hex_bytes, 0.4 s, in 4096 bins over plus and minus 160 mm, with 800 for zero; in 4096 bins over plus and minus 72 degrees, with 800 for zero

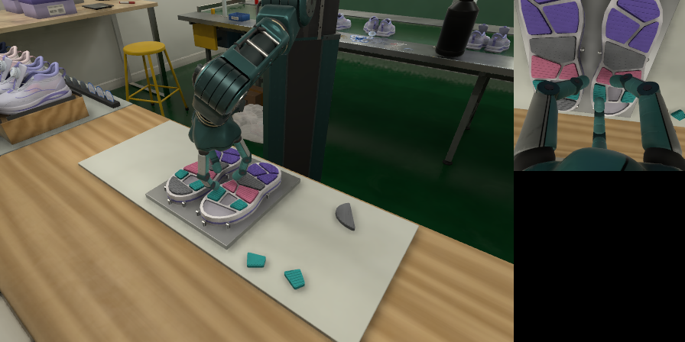R -78 401 539, 5 99 10, 50 6 -86, 38, tips 0 -27 153, 24 14 153, -24 14 153. Base. Camera 1300, -1 59 81, 100 1 0

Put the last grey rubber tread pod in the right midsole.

8177FA786800800800BE68008008008008008008137F97FB800800800
